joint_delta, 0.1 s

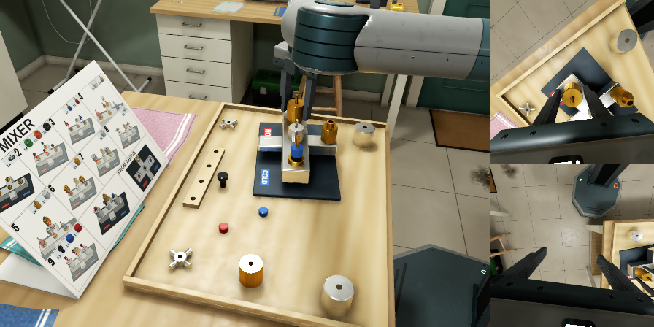R joints 85 43 -58 124 -77 115 -97, 476 -215 264, 0 0 -100, 0 100 0, 128. L joints 99 33 -106 106 94 -77 146, 584 144 100, 0 0 -100, -96 26 0, 57. Torso joints 751. Base. Camera 300 1063 687, 33 -71 -63, -91 -42 0

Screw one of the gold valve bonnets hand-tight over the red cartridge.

L500500501500500499221479 B500500500
